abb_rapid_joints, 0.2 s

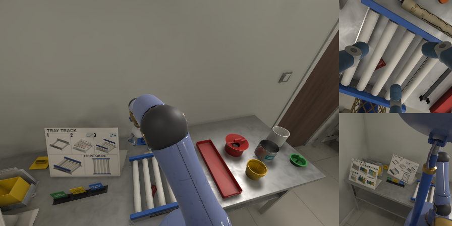R joints -32 29 -19 94 10 54 101, 542 151 239, 8 0 -100, -1 -100 0, 76, tips 0 -46 147, 40 23 146, -39 23 146. Torso joints 590. Base. Camera 24 131 828, 77 -18 -61, -23 -97 0
MoveAbsJ [-32.3,29.4,-19.2,93.6,10.0,54.1,101.0], vmax, fine, tool0;
g_MoveTo 75.9;
Set_thumb [0.0,-46.4,146.7];
Set_index [39.6,22.9,146.3];
Set_middle [-39.5,23.1,146.3];
Set_torso [590.0];
Set_base [0.0,0.0,0.0];

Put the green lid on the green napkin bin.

MoveAbsJ [-30.3,31.2,-19.1,92.0,10.7,53.8,99.1], vmax, fine, tool0;
g_MoveTo 76.0;
Set_thumb [0.0,-46.5,146.7];
Set_index [39.7,22.4,146.5];
Set_middle [-39.3,22.9,146.5];
